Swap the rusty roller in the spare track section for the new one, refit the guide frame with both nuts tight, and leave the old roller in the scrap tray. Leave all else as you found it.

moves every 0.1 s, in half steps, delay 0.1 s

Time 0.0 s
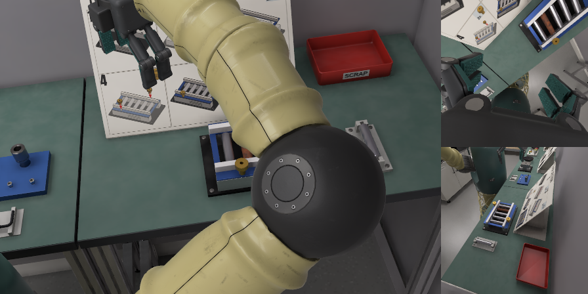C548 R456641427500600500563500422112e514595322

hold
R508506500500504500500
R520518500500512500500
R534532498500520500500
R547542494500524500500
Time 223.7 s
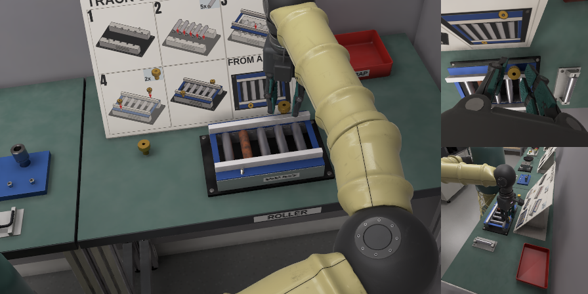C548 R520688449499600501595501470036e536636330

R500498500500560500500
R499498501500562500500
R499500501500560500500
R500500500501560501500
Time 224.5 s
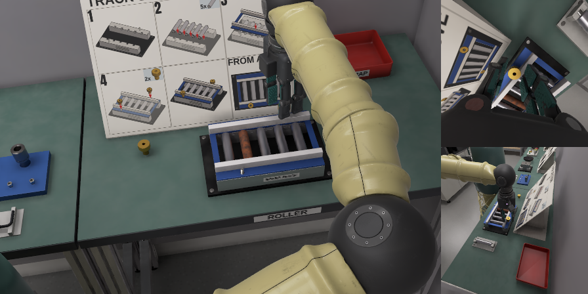C548 R519688449500600502533502406036e534629329

R501500499500560503500
R500500500500558503500
R500500500500558500500
R499498501500560500500
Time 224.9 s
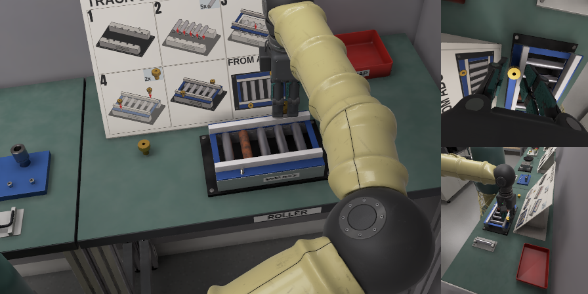C548 R520689449500600502487502401036e532625329

R497498500500560500500
R500500500500560500500
R500500500500560500500
R500498500500560500500
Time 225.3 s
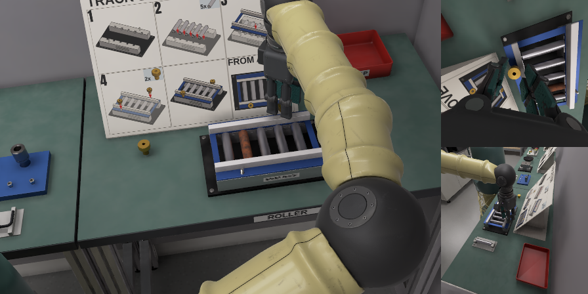C548 R520688449501600502444502417036e530621329

R500498500500560500500
R500498500501560501500
R500498500501560501500
R500500500500560500500
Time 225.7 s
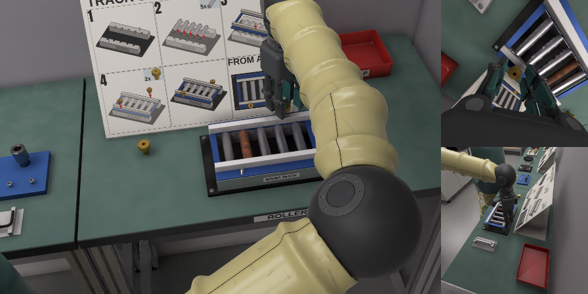C548 R520688449501600502413501451035e527617329

R499500501500560500500
R499500501500558500500
R500500500500558500500
R500498500500560500500
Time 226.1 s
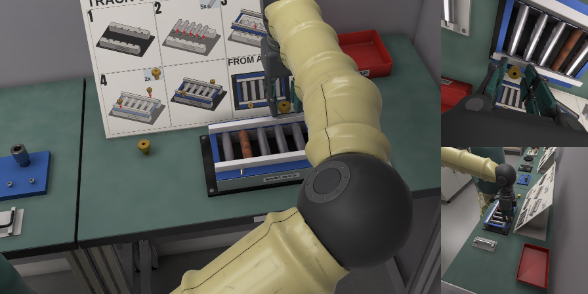C548 R520688449501600501400501495036e524612330

R500498500500546500500
R500500500500522500500
R500500500
hold
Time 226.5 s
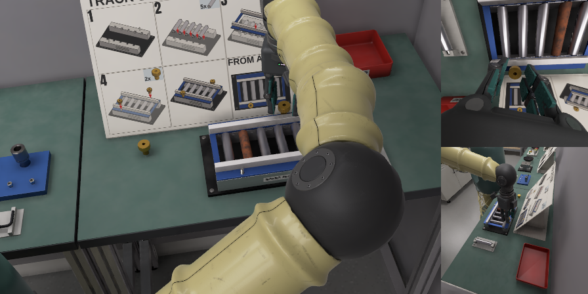C548 R520688449501600501403501523035e522610330

hold
R499500499
R499500499
hold
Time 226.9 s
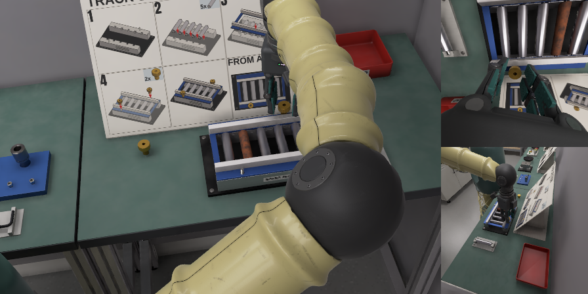C548 R520688449501600501403501522036e522610330

hold
R500500500500500500465
hold
hold
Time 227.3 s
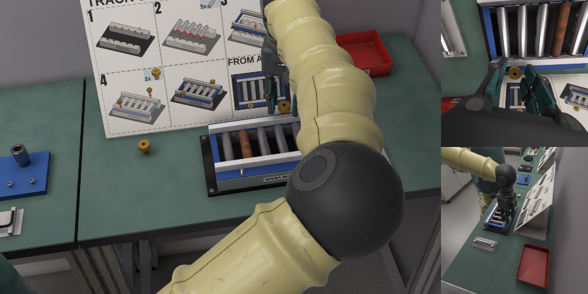C548 R519688449501600501403501522023e522610330

hold
hold
hold
R500498500
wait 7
R499498501
hold
hold
hold
hold
hold
R500498500500482500500
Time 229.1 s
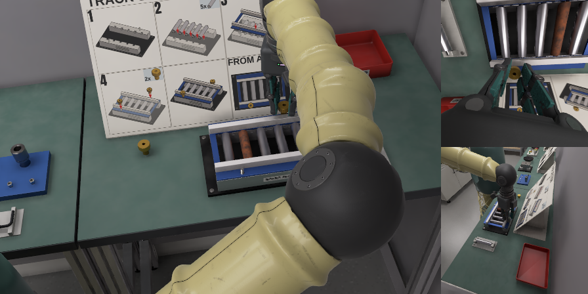C548 R519688449501600501403501522022e522610330

R500498500500450500500
R500498500500428500500
R499500499500420500500
R499500499500420500500
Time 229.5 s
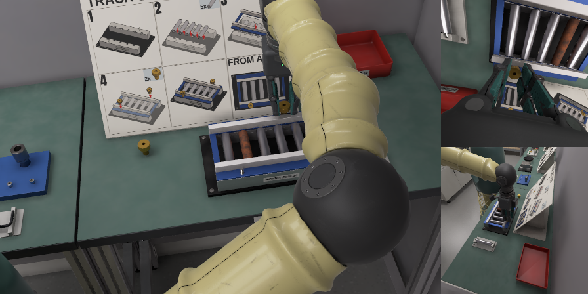C548 R519688449501600501401501484023e526614329

R499500499500418500500
R500500500500430500500
R499500501500452500500
R499500501500468500500
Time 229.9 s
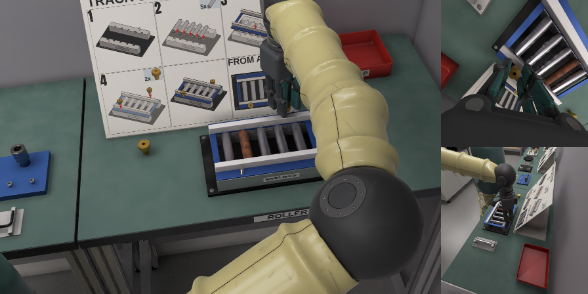C548 R519688449501600502423502436023e529619329

R499500501500472500500
R500500500500468500500
R500500500500466500500
R500500500500470500500
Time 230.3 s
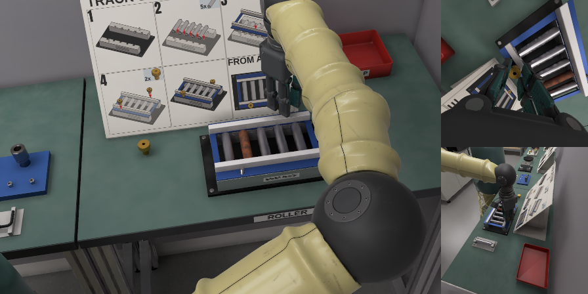C548 R519688449501600502437502422023e530621329

R500500500500472500500
R500500500501470499500
R500500500501460499500
R500498500500440500500
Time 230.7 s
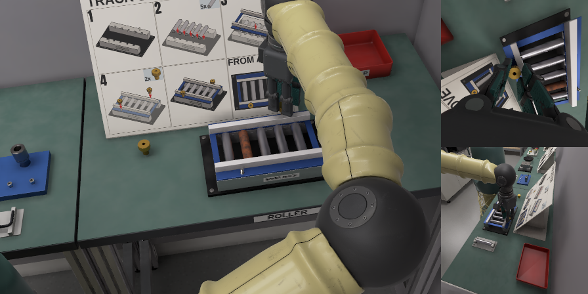C548 R519688449501600502456502410022e531624329

R499498501500426500500
R499500501500418500500
R500500500501418499500
R497500500501420499500
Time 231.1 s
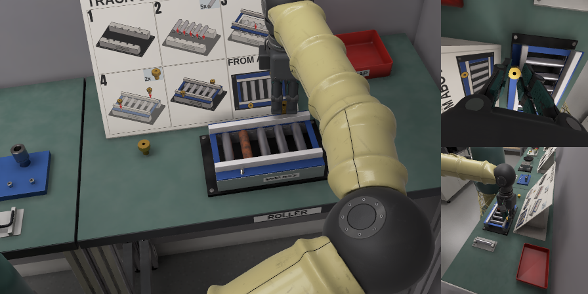C548 R519688449499600502509502400023e534629329

R497500500499420499500
R497500500499416499500
R499498501500418500500
R499500499500532500500
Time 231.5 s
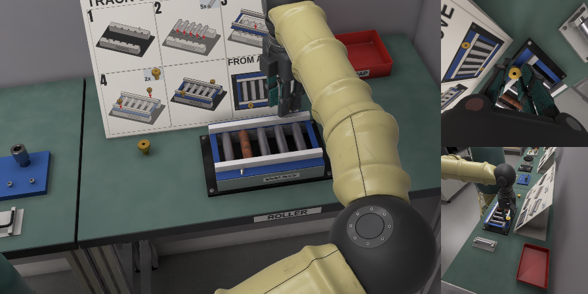C548 R519688449500600501563501423023e535633329

hold
hold
hold
hold
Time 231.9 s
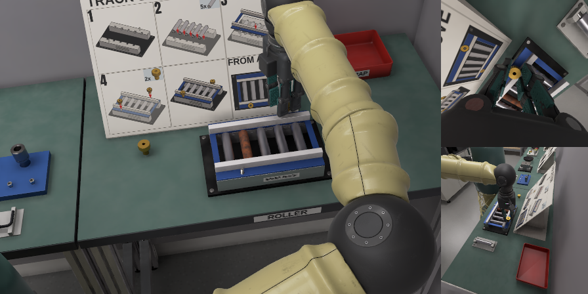C548 R519688449500600502545501411022e534631329

R500500500500500500515
R500500500500500500513
hold
hold
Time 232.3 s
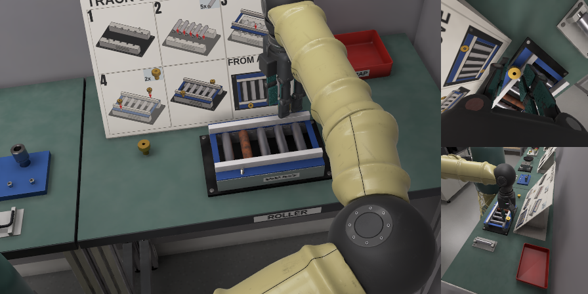C548 R519688449500600502545501411035e534631329

hold
hold
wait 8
R500500500500514500500
R499498501500538500500
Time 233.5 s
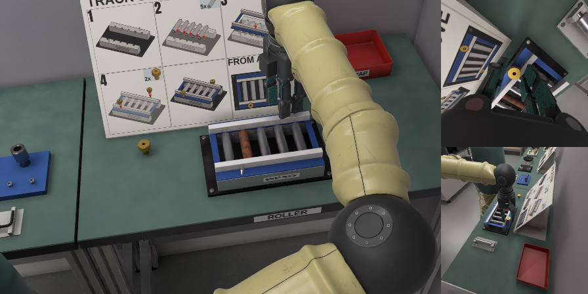C548 R520688449500600502544501410036e534631329

R497498500500554500500
R497500500500560500500
R500500500500562500500
R500498500500560500500
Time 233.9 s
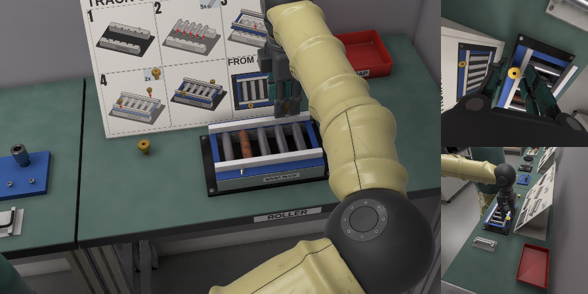C548 R519688449500600502504501400036e533627329

R500498500501546501500
hold
R500500500500504500500
hold
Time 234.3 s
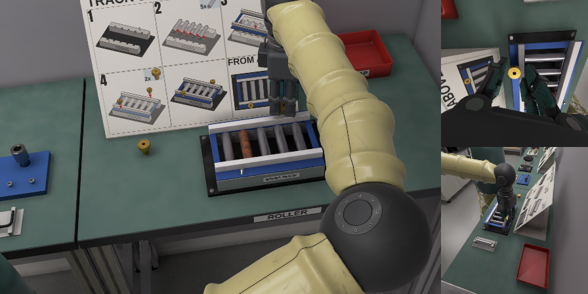C548 R519688449500600502478502403036e532625329

R499500501
hold
hold
R500500500
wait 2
R500500500500500500465
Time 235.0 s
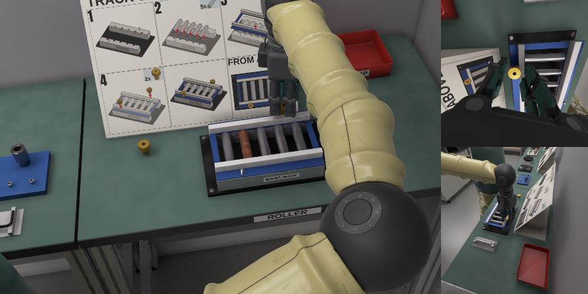C548 R519688449500600502478502403036e532625329

hold
hold
hold
hold
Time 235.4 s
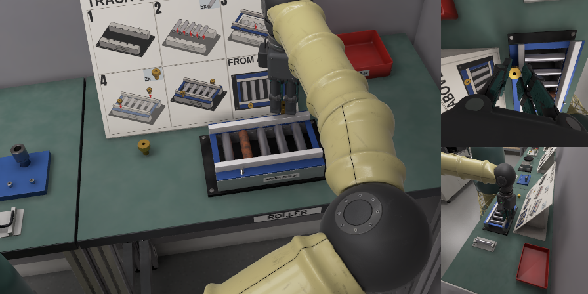C548 R519688449500600502478502403022e532625329

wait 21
R499500501500496500500
R499500501500486500500
R499500501500480500500
R500500500500480500500
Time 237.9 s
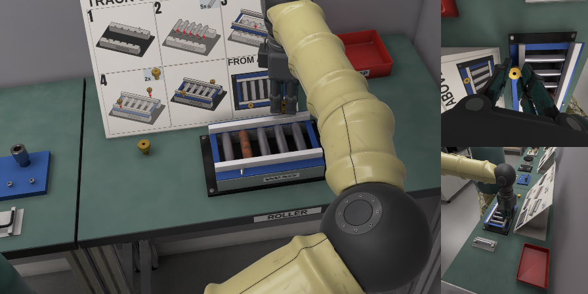C548 R519688449500600502484502401022e532626329

R500500500500480500500
R500500500500478500500
R500500500500478500500
R499500501500478500500
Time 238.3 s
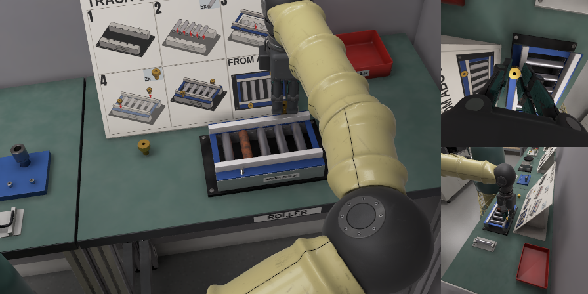C548 R519688449500600502501502400022e533627329

R497500500499480499500
R499500499499480499500
R500500500500478500500
R500500500500478500500
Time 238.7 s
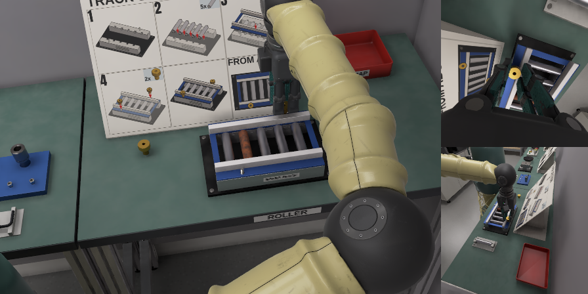C548 R519688449500600501517501401022e533628329

R500500500500480500500
R499500501500480500500
R500500500500480500500
R500500500500480500500
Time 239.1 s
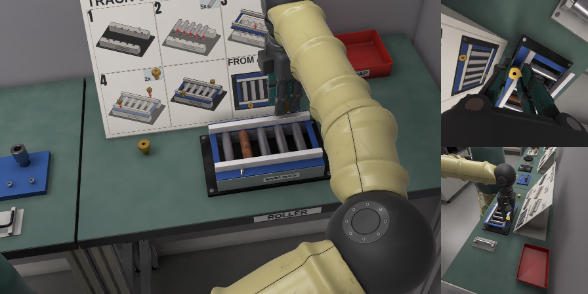C548 R519688449500600501533501405022e534630329

R500500500500478500500
R500498500500478500500
R500498500500480500500
R497500500500480500500
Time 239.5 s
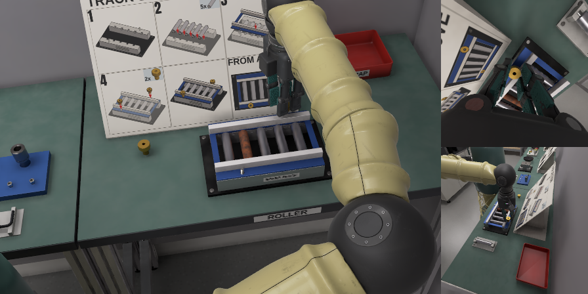C548 R519688449500600502548502412022e534631329

R497500500500480500500
R500500500500478500500
R500500500500478500500
R500498500501480499500
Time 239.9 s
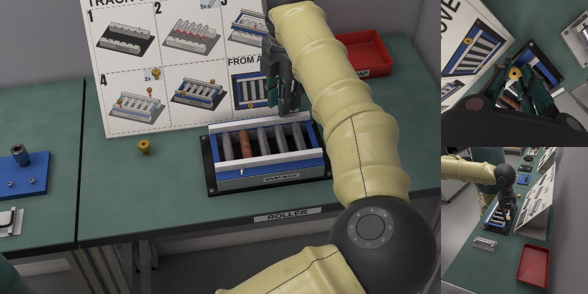C548 R519688449499600501561502421022e535633329

R500498500501484499500
hold
R499500501
hold
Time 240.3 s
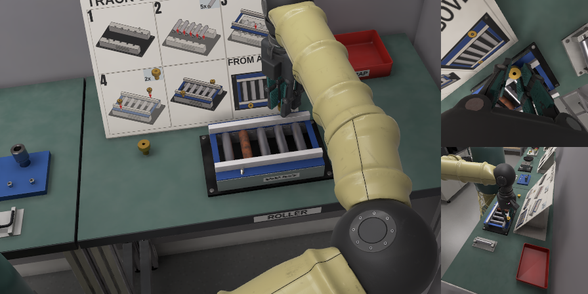C548 R519688449500600502568502427022e535633329

hold
hold
R500498500
hold
R500496500
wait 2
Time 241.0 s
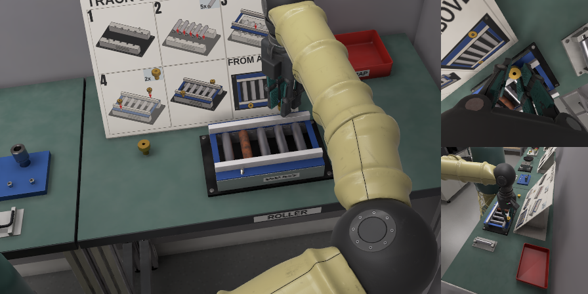C548 R519687449500600502568502427022e535633329

R500498500
hold
R499496501
hold
hold
R500498500
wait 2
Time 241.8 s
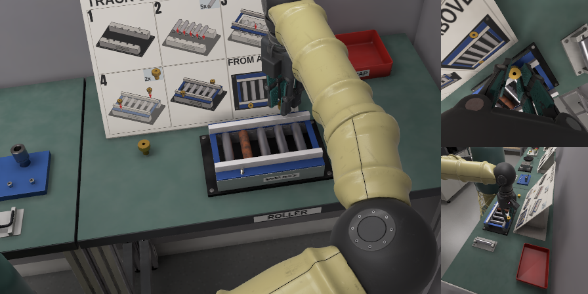C548 R519687449500600502568502427022e535632329

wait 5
R500500500
R500502500
hold
R500502500
R500502500
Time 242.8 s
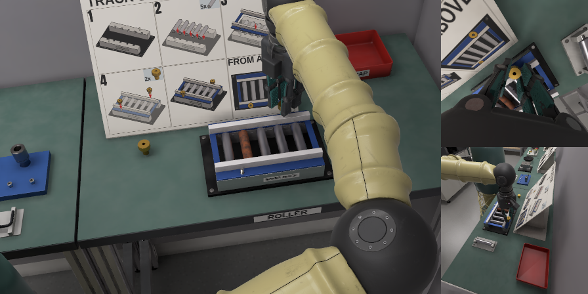C548 R519687449500600502568502427022e535633329

R500502500
R500502500
hold
hold
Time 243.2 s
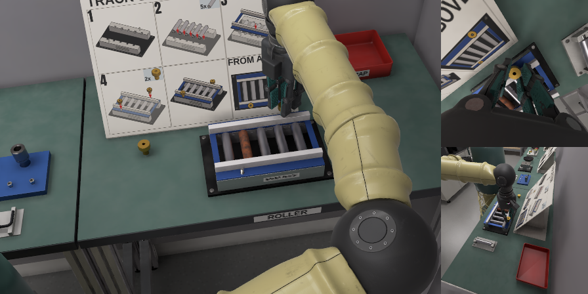C548 R520688449500600502568502427022e535633329

hold
R500498500500500500514
hold
hold
R499500501
